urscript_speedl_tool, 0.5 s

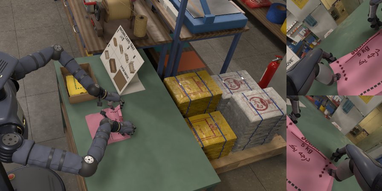R 61 1408 1050, 20 98 10, 85 -22 47, 29, tips 15 25 124, 24 68 126, 6 69 126, -10 41 61, -21 40 56. L -13 1409 1242, 21 98 6, -95 22 -22, 28, tips 15 -25 124, 25 -67 126, 7 -69 125, -10 -41 61, -22 -40 55. Base. Camera 2270, 8 72 69, 99 -11 0

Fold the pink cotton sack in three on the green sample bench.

speedl(in_tool([0.000, 0.000, 0.000, 0.00, 0.00, 0.00]), a=5) # right
rq_move(132) # right
set_thumb([0.000, -0.003, 0.000]) # right
set_index([-0.001, 0.002, -0.001]) # right
set_middle([0.000, 0.000, 0.000]) # right
set_ring([0.000, 0.000, 0.007]) # right
set_little([-0.001, 0.000, 0.006]) # right
speedl(in_tool([0.000, 0.001, 0.001, 0.00, 0.00, 0.00]), a=5) # left
rq_move(132) # left
set_thumb([0.000, 0.002, 0.000]) # left
set_index([-0.001, -0.003, -0.001]) # left
set_middle([-0.001, -0.002, 0.000]) # left
set_ring([0.000, 0.001, 0.007]) # left
set_little([0.001, 0.000, 0.005]) # left
set_base([0.000, 0.000, 0.000])
